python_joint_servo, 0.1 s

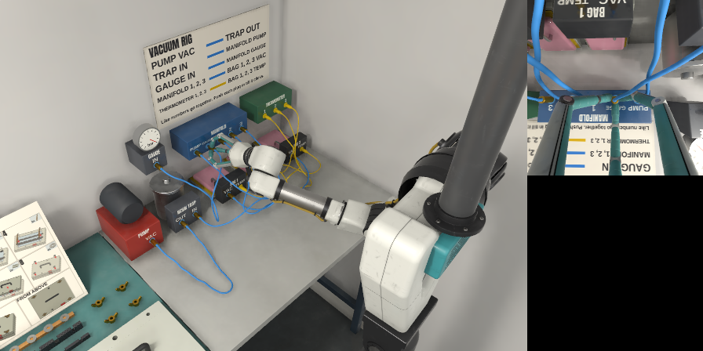R joints 21 15 -24 88 -19 -43 -17, 792 -236 194, 92 -9 -37, 27 84 47, 9, tips 0 -12 197, 9 5 198, -9 6 197. Torso joints 533. Base. Camera -149 555 1101, 51 -57 -64, -74 -67 0
arm.servo_j([0.363, 0.254, -0.417, 1.531, -0.328, -0.754, -0.297])
arm.gripper.move(0.009)
arm.move_thumb(0.000, -0.012, 0.197)
arm.move_index(0.009, 0.005, 0.198)
arm.move_middle(-0.009, 0.006, 0.197)
torso.move(0.533)
base.move(0.000, 0.000, 0.000)

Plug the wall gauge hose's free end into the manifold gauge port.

arm.servo_j([0.391, 0.249, -0.418, 1.489, -0.320, -0.742, -0.299])
arm.gripper.move(0.034)
arm.move_thumb(0.000, 0.014, 0.187)
arm.move_index(-0.025, -0.015, 0.180)
arm.move_middle(0.024, -0.014, 0.179)
